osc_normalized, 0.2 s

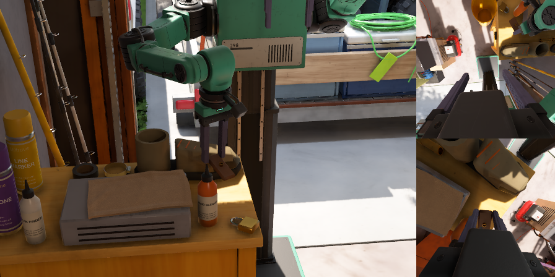R 502 -176 1030, -7 -3 -100, -45 89 1, 33. L 391 9 1303, 0 0 -100, 0 -100 0, 80. Camera 1693 -286 1695, -88 7 -46, 9 100 -2

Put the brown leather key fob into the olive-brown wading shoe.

[-0.066, -0.055, 0.106, -0.055, 0.134, -0.291, 0.43, 0.000, 0.000, 0.000, 0.000, 0.000, 0.000, -1.00]
